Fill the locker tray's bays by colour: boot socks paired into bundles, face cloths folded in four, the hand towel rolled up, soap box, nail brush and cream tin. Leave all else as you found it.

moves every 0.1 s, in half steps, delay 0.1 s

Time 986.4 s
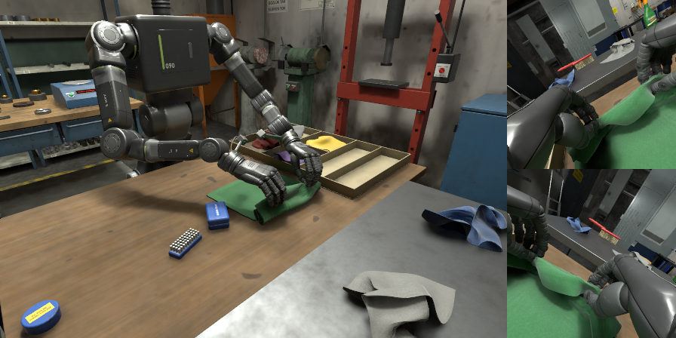C525 R521608433549587490572454449000t517546621i520561626m503560625r487554621l473556609e402580468 L544609455512586451446547570000t517454621i521438626m504440625r488446622l473444609e514573574

R522498479491504487500 L519500481488498489500
R520498480490504488500t501519491 L518498484488496489500
R520498480489504486500 L518500484486496490500
R519500481490502488500l500499500 L518500484487496492500m500509496
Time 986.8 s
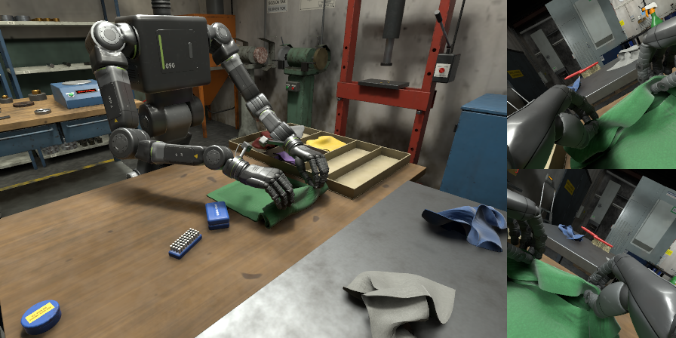C525 R526607428556581483566444451000t517546621i520561626m503560626r487553621l473556609e407580471 L549609451519581444449557564000t517454621i521438626m504440625r488446622l473444609e509576570

R513500487495502492500 L512500490493498493500
Ri500480492 L504498495i499519493
Rr500499500 L500498500499498498500
R497498502497500499500t501519490
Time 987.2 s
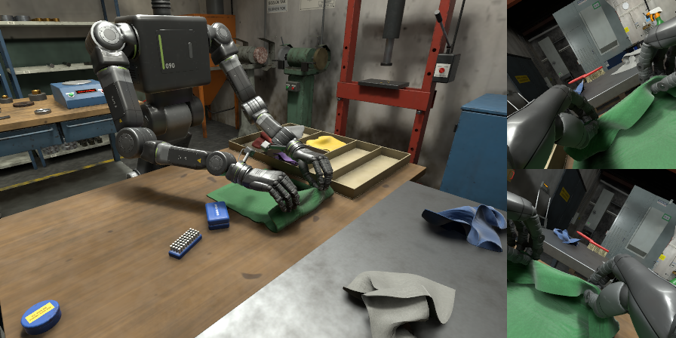C525 R529607425560577480563439452000t517546621i520562626m503560626r487553621l473555609e411580474 L551609448522577441450561561000t517454621i521438626m504440625r488446622l473444609e504578566

hold
Lr500501500
hold
hold
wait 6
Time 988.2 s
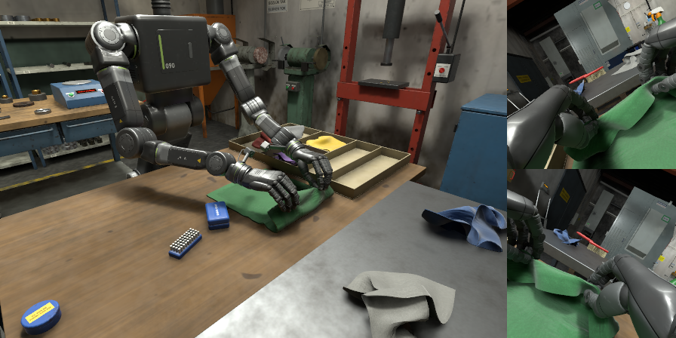C525 R528608425560577479563438453000t518546621i521562626m503560626r487553621l473555609e411581475 L551609448523577441450562561000t516454621i520438626m504440625r488447622l473444609e503579566

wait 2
R499506498499502498500 L503506501498500497500
R501514497495502496500 L503514498496498493500
R501520497492504495500 L502520499497496492500
R501520497491504497500 L500516500497496492500
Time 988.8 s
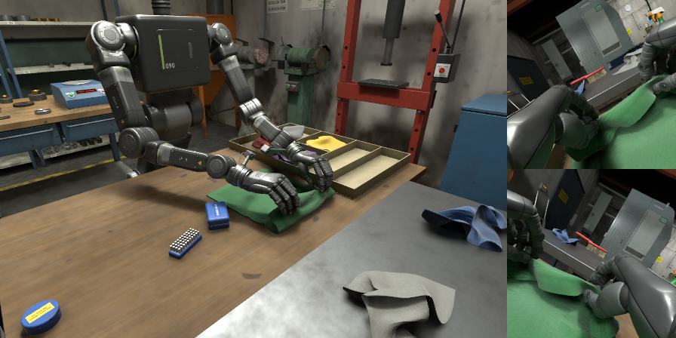C525 R529610425561576477561436453000t518546621i521562626m503560626r487553621l473555609e412581477 L552611448526575439451564559000t516454621i520438626m504440625r488447622l473444609e500580565

R500520500 L498516501498498494500
R497516502497502499500 L497516502498498497500
R495512503497502499500 L496512505498498497500
R493510507497502499500 L494510509
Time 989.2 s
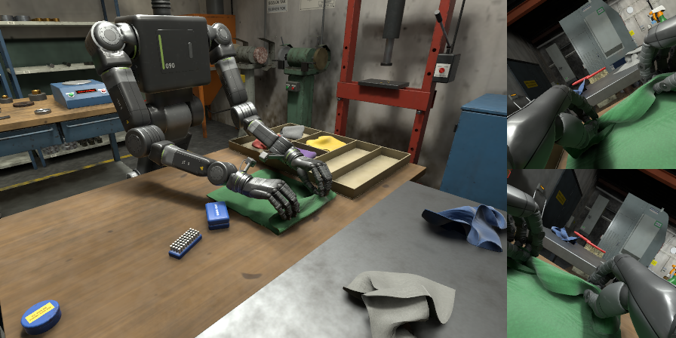C525 R529613424562574474560434455000t518546621i521562626m503560626r487553621l473555609e415582482 L552614448529574439453566558000t516454621i520438626m504440625r488447622l473444609e493582561

R491506508 L492504510
R490502511 L490502511
R489500512 L489502512
R489500512 L488502510
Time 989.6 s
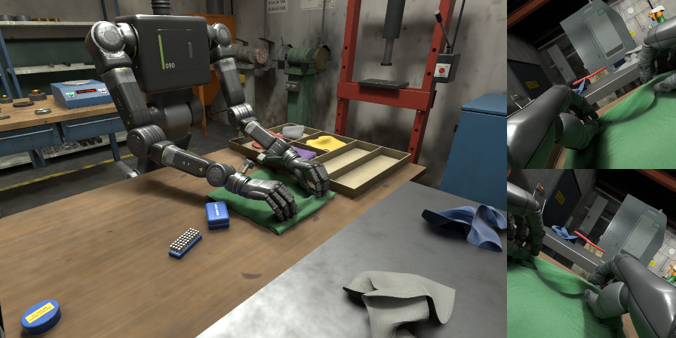C525 R527615426562574472559433455000t518546621i521562626m503560626r487553621l473555609e415583485 L550616450530573439453567557000t516453621i520438626m504440625r488446622l473444609e489583561

R491500508 L493500507
hold
hold
L498498501
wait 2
